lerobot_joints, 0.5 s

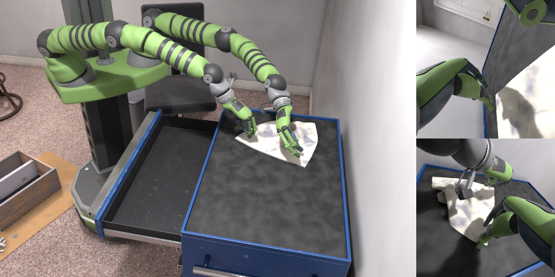R joints -32 77 -8 41 -13 36 24, 795 216 992, -9 19 -98, 97 25 -4, 27, tips 16 10 146, 15 70 144, 6 34 80. L joints 26 78 62 42 -62 21 -65, 999 297 1006, 65 20 -73, -55 79 -27, 27, tips 16 -10 146, 15 -71 144, 6 -35 80. Torso joints 540. Camera 1705 -522 1835, -67 43 -60, 54 84 0
{"right_j1.pos": -31.6, "right_j2.pos": 76.9, "right_j3.pos": -7.9, "right_j4.pos": 41.0, "right_j5.pos": -12.8, "right_j6.pos": 35.8, "right_j7.pos": 24.3, "right_grip.pos": 23, "right_thumb_x.pos": 15.7, "right_thumb_y.pos": 10.4, "right_thumb_z.pos": 146.2, "right_index_x.pos": 15.2, "right_index_y.pos": 70.2, "right_index_z.pos": 143.9, "right_middle_x.pos": 5.9, "right_middle_y.pos": 34.3, "right_middle_z.pos": 80.5, "left_j1.pos": 26.1, "left_j2.pos": 78.4, "left_j3.pos": 61.9, "left_j4.pos": 42.0, "left_j5.pos": -62.2, "left_j6.pos": 21.1, "left_j7.pos": -64.6, "left_grip.pos": 23, "left_thumb_x.pos": 15.9, "left_thumb_y.pos": -10.2, "left_thumb_z.pos": 146.2, "left_index_x.pos": 15.2, "left_index_y.pos": -70.6, "left_index_z.pos": 143.9, "left_middle_x.pos": 6.0, "left_middle_y.pos": -34.5, "left_middle_z.pos": 80.4, "t1.pos": 539.8}

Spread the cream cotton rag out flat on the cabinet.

{"right_j1.pos": -31.4, "right_j2.pos": 77.4, "right_j3.pos": -8.0, "right_j4.pos": 41.2, "right_j5.pos": -12.8, "right_j6.pos": 35.0, "right_j7.pos": 24.3, "right_grip.pos": 22, "right_thumb_x.pos": 14.5, "right_thumb_y.pos": 10.3, "right_thumb_z.pos": 146.1, "right_index_x.pos": 15.3, "right_index_y.pos": 70.4, "right_index_z.pos": 144.0, "right_middle_x.pos": 6.2, "right_middle_y.pos": 33.4, "right_middle_z.pos": 80.1, "left_j1.pos": 26.4, "left_j2.pos": 79.6, "left_j3.pos": 61.9, "left_j4.pos": 41.7, "left_j5.pos": -62.1, "left_j6.pos": 20.2, "left_j7.pos": -65.6, "left_grip.pos": 21, "left_thumb_x.pos": 14.9, "left_thumb_y.pos": -10.6, "left_thumb_z.pos": 146.0, "left_index_x.pos": 15.3, "left_index_y.pos": -70.6, "left_index_z.pos": 143.9, "left_middle_x.pos": 6.3, "left_middle_y.pos": -33.3, "left_middle_z.pos": 80.6, "t1.pos": 539.8}
